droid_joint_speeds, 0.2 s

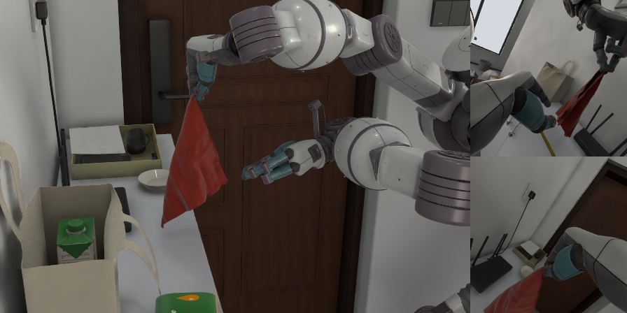R joints 161 -22 -131 29 90 -115 95, 869 92 1292, 13 -40 -91, 28 -86 42, 0, tips 21 49 154, 25 66 156, 9 56 78. L joints 140 37 -102 129 24 -115 172, 755 108 1107, 92 -14 -37, -23 -95 -21, 12, tips 21 -35 154, 23 -81 155, 9 -54 93. Torso joints 311. Camera 1044 1404 1679, -18 -91 -37, -98 19 1

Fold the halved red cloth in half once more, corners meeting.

[0.00, 0.00, 0.00, 0.01, 0.00, 0.00, 0.00, 1.00, 0.000, 0.000, 0.000, 0.000, 0.000, 0.000, 0.000, 0.000, 0.000, 0.00, 0.00, 0.00, 0.00, 0.00, 0.00, 0.00, 0.89, 0.000, 0.000, 0.000, 0.000, 0.000, 0.000, 0.000, 0.000, 0.000, 0.000]
